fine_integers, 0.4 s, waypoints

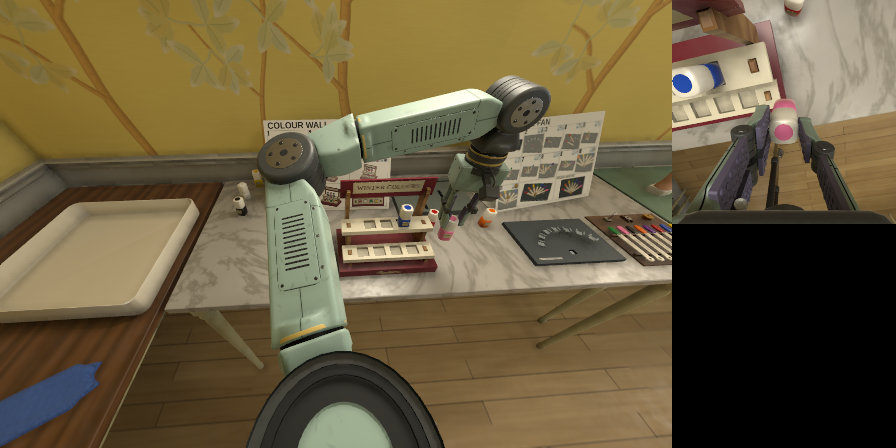R 640 -235 181, 0 0 -100, -6 -100 0, 28. Base. Camera 237 7 547, 70 6 -72, 9 -100 0
64006,-23457,18080,-31368,941,-32,2829,0,0,0

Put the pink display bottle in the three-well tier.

64970,-13863,24710,-31162,-1305,216,5,5,-10,0
